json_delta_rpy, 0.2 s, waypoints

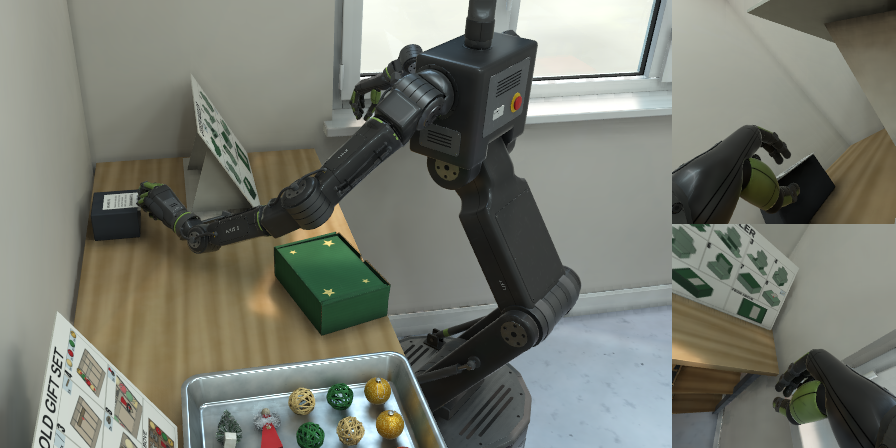R 431 -135 952, 13 5 -99, 92 36 14, 6, tips 14 36 125, 21 57 125, 4 58 125, -13 58 122, -28 60 110. L 593 528 878, 88 -2 -47, -47 1 -88, 35, tips 15 -22 124, 23 -72 125, 6 -72 125, -10 -40 66, -21 -39 60. Base. Camera -762 1539 1791, 52 -69 -51, -79 -62 2

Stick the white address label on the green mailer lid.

{"right": {"rotation": {"roll": 0.1, "pitch": 0.0, "yaw": 0.0}, "thumb": {"thumb_x": 0.0, "thumb_y": -0.1, "thumb_z": 0.0}, "index": {"index_x": 0.3, "index_y": 0.4, "index_z": 0.5}, "middle": {"middle_x": 0.0, "middle_y": -0.5, "middle_z": 0.2}, "ring": {"ring_x": 0.0, "ring_y": -0.1, "ring_z": 0.0}, "little": {"little_x": 0.1, "little_y": 0.0, "little_z": 0.0}}, "left": {"position": {"x": 5.7, "y": 0.5, "z": -0.3}, "rotation": {"roll": 0.0, "pitch": 0.1, "yaw": 0.4}, "thumb": {"thumb_x": 0.1, "thumb_y": 0.1, "thumb_z": 0.0}, "index": {"index_x": 0.0, "index_y": -0.2, "index_z": 0.0}, "middle": {"middle_x": 0.0, "middle_y": -0.2, "middle_z": 0.1}, "ring": {"ring_x": -0.1, "ring_y": 0.0, "ring_z": 0.1}, "little": {"little_x": 0.6, "little_y": 0.0, "little_z": -0.4}}, "base": {"forward": 0.1, "left": -0.1, "turn_left": 0.0}}
